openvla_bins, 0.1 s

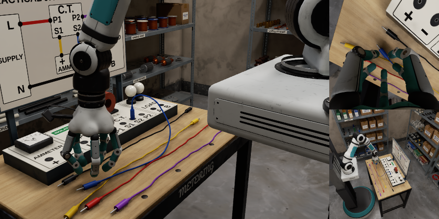R -168 130 797, -6 95 32, 81 -14 57, 45, tips 0 -32 146, 28 -9 146, 18 24 146, -18 24 146, -28 -9 146. Base. Camera 1267, -1 -93 -36

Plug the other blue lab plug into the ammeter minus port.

128 131 129 129 128 128 78 128 128 128 128 128 128 128 128 128 128 128 128 128 128 128 128 128 128
